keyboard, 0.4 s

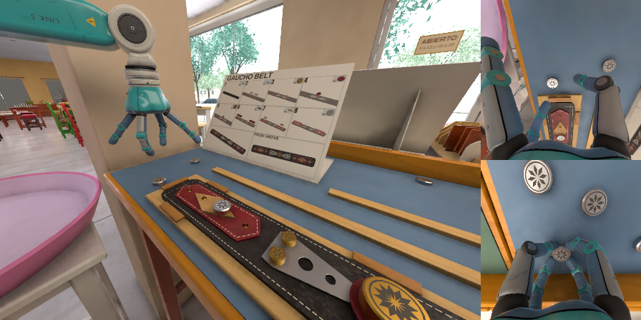R 601 185 184, 0 100 0, -8 0 100, 25, tips 0 -18 124, 19 0 123, 0 21 123, -19 0 123. L -197 113 362, 0 100 0, -6 0 100, 54, tips 0 34 123, 97 0 108, 0 -34 123, -96 0 108. Base. Camera 1058, 0 38 92, 100 0 0

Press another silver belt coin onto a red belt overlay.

R> a3 r33 x15
